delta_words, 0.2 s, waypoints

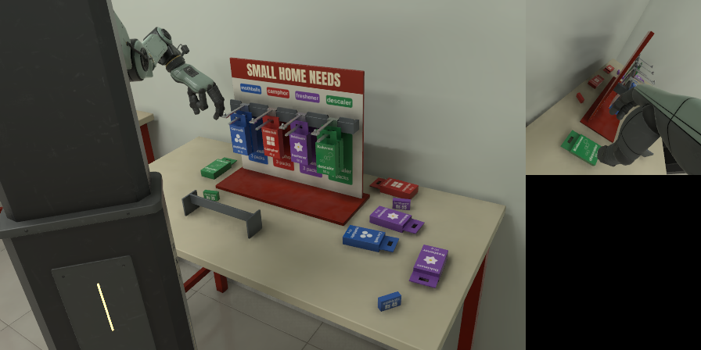R -229 541 1473, 5 100 7, 83 0 -56, 70, tips 20 12 149, 31 100 150, 8 101 149, -13 48 79. Base. Camera 1522, -4 47 88, 100 9 0

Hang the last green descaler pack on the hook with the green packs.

R down 30 close 1t500500500i500500500m500500500r500501500 B500500500
